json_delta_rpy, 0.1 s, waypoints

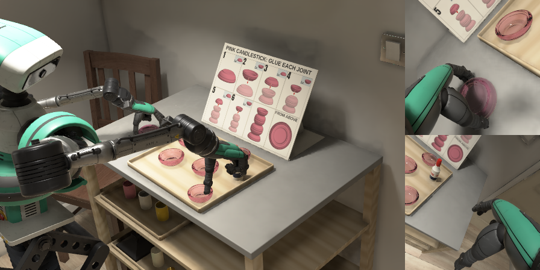R 335 -471 1038, 0 0 -100, 100 0 0, 96, tips 15 -12 123, 23 106 124, 6 106 125, -10 40 66, -21 39 59. L 543 153 856, 0 1 -100, -97 26 0, 84, tips 15 3 125, 24 -96 125, 6 -97 126, -10 -42 56, -22 -42 51. Base. Camera -416 -1325 1821, 55 67 -50, 74 -67 -9

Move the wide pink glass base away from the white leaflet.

{"right": {"position": {"x": -0.3, "y": -0.2, "z": 0.1}, "thumb": {"thumb_x": -0.1, "thumb_y": 0.4, "thumb_z": 0.1}, "index": {"index_x": -0.6, "index_y": 0.1, "index_z": 0.0}, "middle": {"middle_x": -0.5, "middle_y": 0.0, "middle_z": 0.0}, "ring": {"ring_x": -0.1, "ring_y": 0.2, "ring_z": 0.0}, "little": {"little_x": 0.5, "little_y": 0.2, "little_z": 0.8}}, "left": {"position": {"x": 0.2, "y": -1.1, "z": -1.6}, "rotation": {"roll": -0.5, "pitch": -0.2, "yaw": 0.0}, "grip": 0.72, "thumb": {"thumb_x": 0.5, "thumb_y": -17.7, "thumb_z": 1.3}, "index": {"index_x": -1.5, "index_y": 11.7, "index_z": 1.0}, "middle": {"middle_x": 0.6, "middle_y": 5.9, "middle_z": 0.0}, "ring": {"ring_x": 0.5, "ring_y": 1.2, "ring_z": 0.9}, "little": {"little_x": 0.4, "little_y": 0.0, "little_z": -0.1}}, "base": {"forward": -0.2, "left": -0.2, "turn_left": 0.0}}
